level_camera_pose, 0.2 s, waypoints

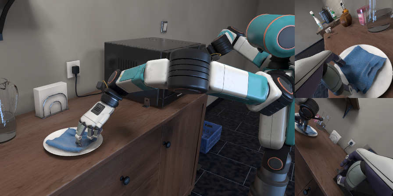R 170 284 1075, -25 97 6, -94 -26 22, 26, tips 15 27 122, 24 68 123, 6 68 123, -9 32 79, -18 32 71. L -178 430 762, -15 98 12, 59 -1 81, 61, tips 15 -10 122, 24 -86 123, 6 -86 123, -8 -31 77, -18 -31 67. Camera 469, 2 34 94, 100 -6 0
R542571519475597506406474522026t500500500i500500500m500500500r500500500l500500500 L455608441485598512559499581061t500500500i500500500m500500500r500500500l500500500

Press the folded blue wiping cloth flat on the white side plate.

Rr500500499 L456601442486598511560499580061m500499500l500499503
